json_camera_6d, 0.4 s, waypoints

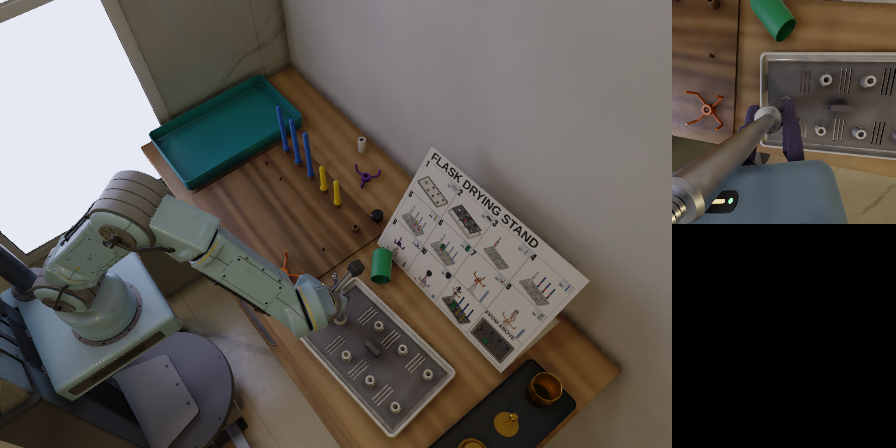R 15 155 1088, 38 2 93, 82 47 -34, 25. Base. Camera 1145, -5 -54 -84
{"arm": {"position": [0.015, 0.155, 1.088], "rotation": [0.440, -0.885, -0.155, 0.815, 0.466, -0.344], "gripper": 0.025}, "base": [0.000, 0.000, 0.000]}

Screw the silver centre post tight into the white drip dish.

{"arm": {"position": [0.013, 0.158, 1.086], "rotation": [0.557, -0.804, -0.209, 0.697, 0.589, -0.409], "gripper": 0.000}, "base": [0.000, 0.001, 0.000]}
